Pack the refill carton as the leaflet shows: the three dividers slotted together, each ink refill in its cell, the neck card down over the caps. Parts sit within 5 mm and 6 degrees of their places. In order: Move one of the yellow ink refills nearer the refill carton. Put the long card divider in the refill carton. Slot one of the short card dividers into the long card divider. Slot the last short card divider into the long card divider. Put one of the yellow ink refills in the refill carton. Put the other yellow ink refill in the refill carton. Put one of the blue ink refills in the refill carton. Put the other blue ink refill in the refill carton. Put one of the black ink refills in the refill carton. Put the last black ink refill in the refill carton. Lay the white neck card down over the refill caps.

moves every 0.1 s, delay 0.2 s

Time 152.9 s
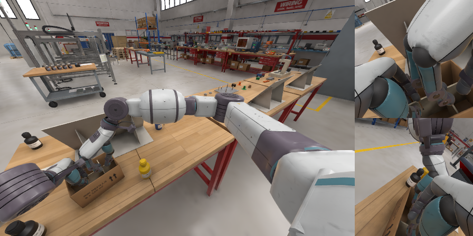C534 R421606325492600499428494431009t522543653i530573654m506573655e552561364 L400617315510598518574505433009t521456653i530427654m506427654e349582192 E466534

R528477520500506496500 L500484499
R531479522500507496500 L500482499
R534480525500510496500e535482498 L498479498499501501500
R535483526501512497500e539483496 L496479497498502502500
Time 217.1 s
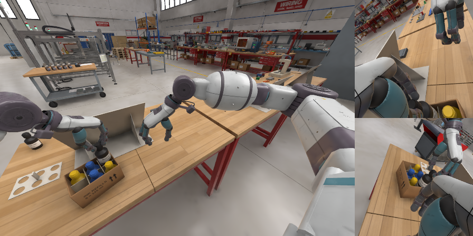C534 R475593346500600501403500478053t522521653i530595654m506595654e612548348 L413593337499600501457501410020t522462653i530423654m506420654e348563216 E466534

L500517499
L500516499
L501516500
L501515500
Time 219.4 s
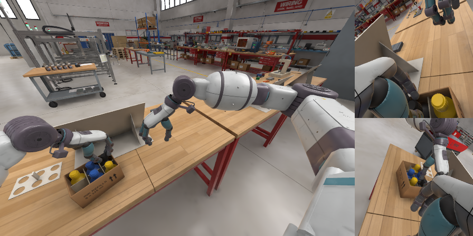C534 R475593346500600501403500478053t522521653i530595654m506595654e612548348 L413609337499600501457501410025t522464653i530421654m505418654e349571214 E466534

Lm500499500
Li500498500
Lm500501500
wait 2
L500499500
L500497500e499495500
L500493500t500501500
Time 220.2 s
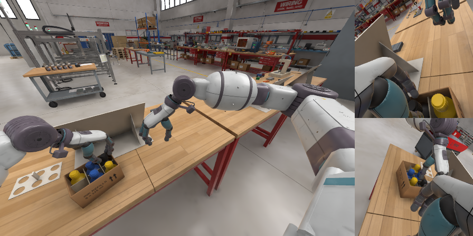C534 R475593346500600501403500478053t522521653i530595654m506595654e612548348 L413609337499600501457501410029t522467653i530417654m505417654e349571214 E466534

L500490500i500499500
L500489499
L498487498m500499500
L494485495
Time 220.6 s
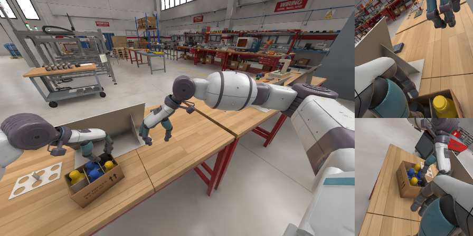C534 R475593346500600501403500478053t522521653i530595654m506595654e612548348 L413606337499600501457501410030t522468653i530417654m505417654e348569214 E466534

L490484492
L486482487
L481481483500498500500
L474483479500495500500
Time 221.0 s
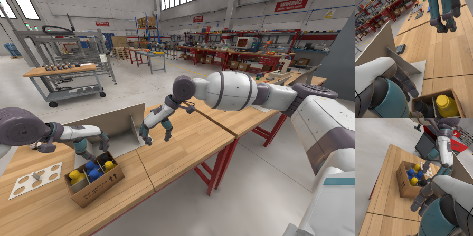C534 R475593346500600500403500478053t522521653i530595654m506595654e612548347 L410600335499600501457501410031t522468653i530416654m505416654e347567212 E466534

R500500500 L469486477500493500500e492488466
L462489476499490499500e493487463
L457490477499487499500e495489463
L455491478500485500500e496489461
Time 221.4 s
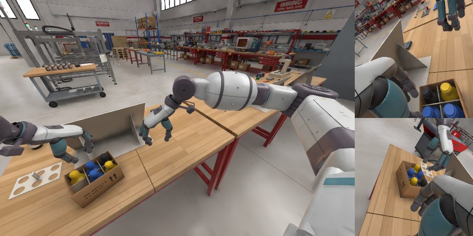C534 R475593346500600500403500478053t522521653i530595654m506595654e612548347 L400593326499600502464501407031t522468653i530416654m505416654e345563201 E466534

L455493478500484500500
L454493477499483500500
L454493476499483500500
L454493478499484500500
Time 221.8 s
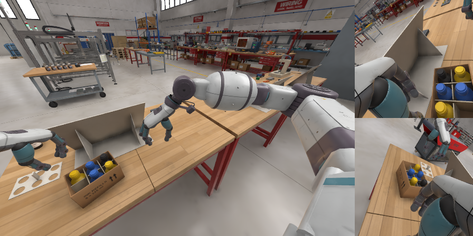C534 R475593346500600500403500478053t522521653i530595654m506595654e612548348 L379590316500600501487501401031t522468653i530416654m505416654e343557182 E466534

L455494481500484500500t500502500i500498500m500498500
L455494489500485500500e501491482
L455494497499486501500t500502500i500498500
L454494509499487501500t500503500i500497500m501497500
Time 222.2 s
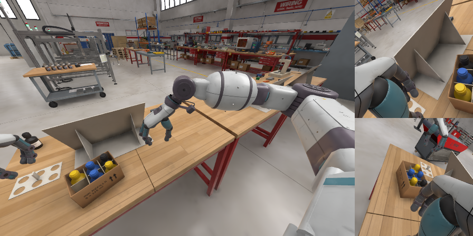C534 R475593346500600501403500478053t522521653i530595654m506595654e612548348 L361587308501600501510501400034t522469653i530415654m505414654e343554171 E466534

L455495518500487501500t500502500m501498500
L455495524500488500500t500505500i500496500m500496500
L455494525500488501500t500502500i500498500m500498500
L454493524500489501500t500505500i500496500m500496500e498496527
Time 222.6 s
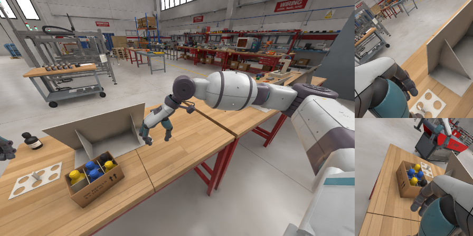C534 R475593346500600501403500478053t522521653i530595654m506595654e612548348 L342585314501600500528500404040t521472653i530412654m506412654e343554176 E466534

L455494522500489501500t500502500i500498500m500499500
L462494519501491501500t500505500i500496500m500496500
L471497516501492502500t500502500i500499500m500498500
L481497511500495502500t500504500i500497500m500496500
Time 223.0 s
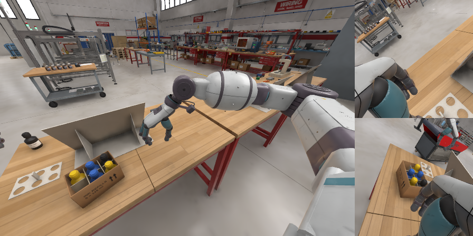C534 R475593346500600501403500478053t522521653i530595654m506595654e612548348 L326582321502600500540499409046t521475653i530408654m506409654e342553184 E466534

L488498507500497501500t500502500
L495498504
hold
L500500500
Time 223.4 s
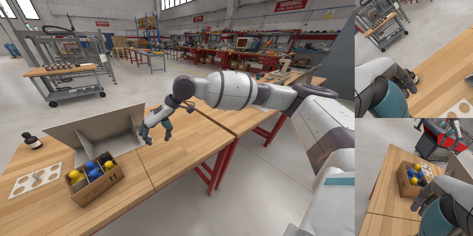C534 R475593346500600501403500478053t522521653i530595654m506595654e612548347 L319581325501600500546500411054t521479653i530405654m506404654e342553191 E466534

hold
hold
R500499500 L501502500e501507499
R500498500e500501501 L502507499e502520503
Re499506502 L502513499e502534507
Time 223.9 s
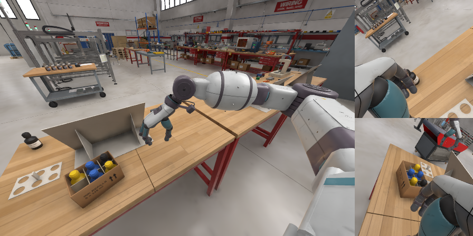C534 R475593346500600501403500478053t522521653i530595654m506595654e612547347 L318581325500600500546500411054t521479653i530405654m506404654e343554191 E466534

Re499511502 L501517500499500500500e503542509
Re498514503 L500518501e503544511
Re498514503 L500517501e503543511
Re498516503 L500520500e503543510
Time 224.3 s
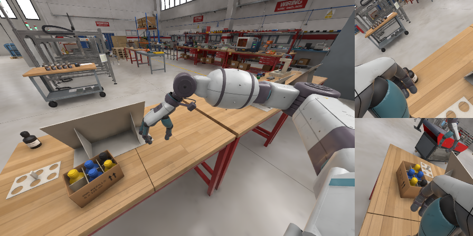C534 R476588345500600501403500478053t522521653i530595654m506595654e613547347 L320583324501600500546500411054t521479653i530405654m506404654e344565193 E466534

R500499500e498514503 L500516500e504540510
Re498513503 L500514500e504536510
R500501500 L500512500e505532510
L500508500e505525510
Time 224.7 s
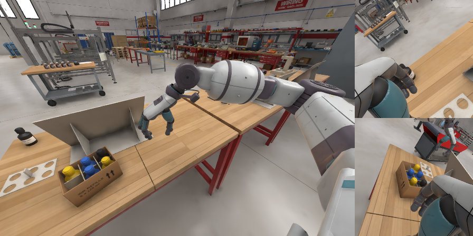C534 R477580343500600501403500478053t522521653i530595654m506595654e613544346 L321581322500600500546500411054t521479653i530405654m506404654e347573195 E466534

Le505518509
L500500500500500501500
hold
hold
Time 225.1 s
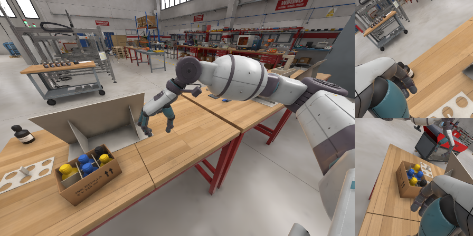C534 R478576342500600501403500478053t522521653i530595654m506595654e613543346 L321580321500600500546500411054t521479653i530405654m506404654e349576197 E466534

hold
B504500500
B514500500
B527500500
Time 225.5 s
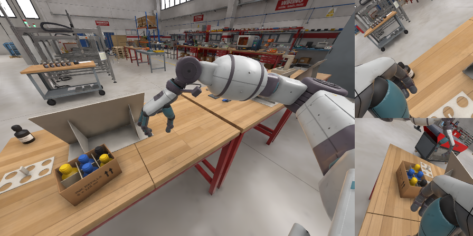C534 R478576342500600501403500478053t522521653i530595654m506595654e613543346 L321580321500600500546500411054t521479653i530405654m506404654e349577198 E466534

B534500500
B528500500
B514500500
hold
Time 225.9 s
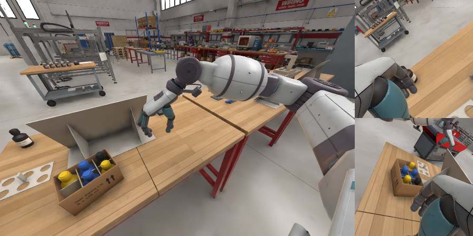C534 R478576342500600501403500478053t522521653i530595654m506595654e614543344 L321580321500600500546500411054t521479653i530405654m506404654e350577195 E466534

hold
L503495496
hold
hold
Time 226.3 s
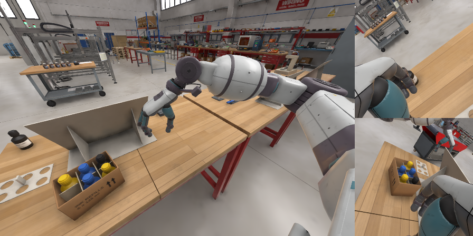C534 R478576343500600501403500478053t522521653i530595654m506595654e612543347 L321579322499600500546501411054t521479653i530405654m506404654e348577199 E466534

hold
hold
hold
hold
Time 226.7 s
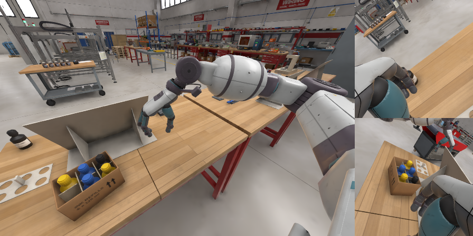C534 R478577342500600500403500478053t522521653i530595654m506595654e613543346 L321580322500600500546500411054t521479653i530405654m506404654e349577197 E466534

L497501504
L494501508
L490501514500499500500
L486502520500498500500
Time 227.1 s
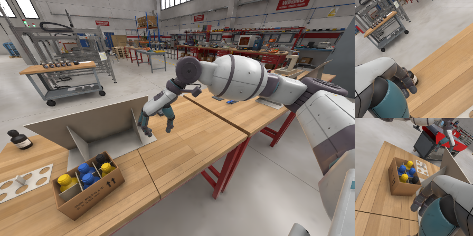C534 R478576342500600501403500478053t522521653i530595654m506595654e613543346 L321580323500600500546500411054t521479653i530405654m506404654e350577199 E466534

L481501527500497500500
L478501532500497500500
L475502537500497501500
L473502539500496501500
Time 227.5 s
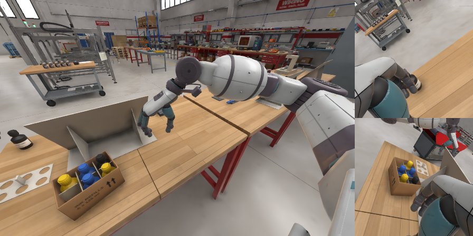C534 R478576342500600501403500478053t522521653i530595654m506595654e613543346 L313581333501600500549499413054t521479653i530405654m506404654e351575210 E466534

L472501540501496501500
L472500539501497501500
L474503536501497501500
L478505532500497501500
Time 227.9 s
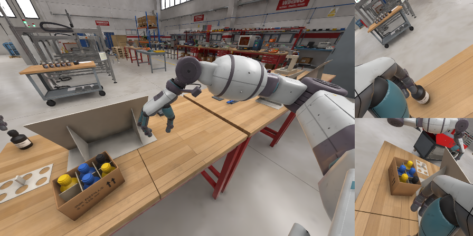C534 R478576342500600501403500478053t522521653i530595654m506595654e613543346 L302582348501600499553499415054t521479653i530405654m506404654e355569229 E466534

L481507525
L485506520501499502500
L489506513501499502500
L493506509
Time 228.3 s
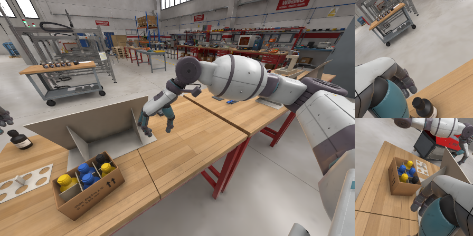C534 R478577342500600501403500478053t522521653i530595654m506595654e613543346 L294584359502600499555498417054t521479653i530405654m506404654e360561242 E466534

L495505506
L497503504
L499501503
hold
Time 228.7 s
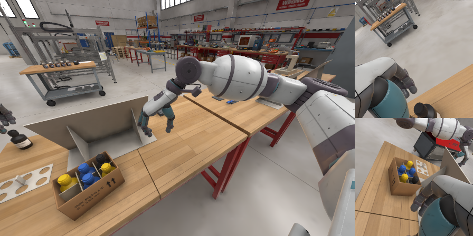C534 R478576342500600501403500478053t522521653i530595654m506595654e613543346 L292586362501600500556499417054t521479653i530405654m506404654e362560246 E466534

L500500500
hold
hold
L500502500m500501500
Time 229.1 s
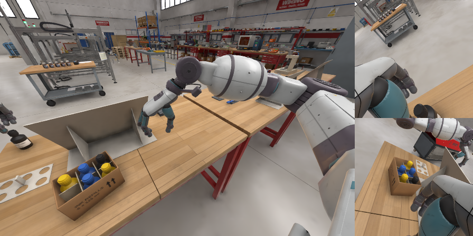C534 R478576342500600501403500478053t522521653i530595654m506595654e613543346 L292586363500600500556500417054t521479653i530405654m506404654e362560246 E466534

L500504501t500498500i500501500
L500507501t500497500m500500501
L500509502t501493500i500503500m500501500
L500511501t500498500i500502500m500503500e499502498
L500512501t500499500i500501500m500502500
